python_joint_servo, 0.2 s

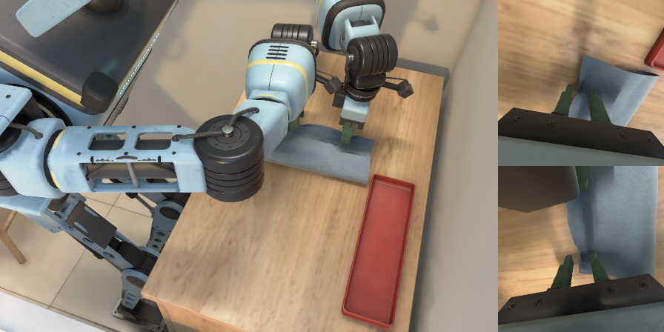R joints 123 -7 -95 85 87 -82 93, 443 136 27, 11 5 -99, -1 -100 -5, 31. L joints 122 27 -95 86 -86 88 58, 554 128 27, -5 0 -100, -1 -100 0, 30. Torso joints 364. Base. Camera 538 -565 771, -17 58 -79, 96 27 -1
right.servo_j([2.145, -0.122, -1.657, 1.479, 1.517, -1.435, 1.622])
right.gripper.move(0.031)
left.servo_j([2.130, 0.468, -1.652, 1.505, -1.494, 1.535, 1.020])
left.gripper.move(0.030)
torso.move(0.364)
base.move(0.000, 0.000, 0.000)

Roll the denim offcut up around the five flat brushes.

right.servo_j([2.152, -0.118, -1.648, 1.482, 1.524, -1.442, 1.608])
left.servo_j([2.139, 0.468, -1.647, 1.503, -1.487, 1.544, 1.020])
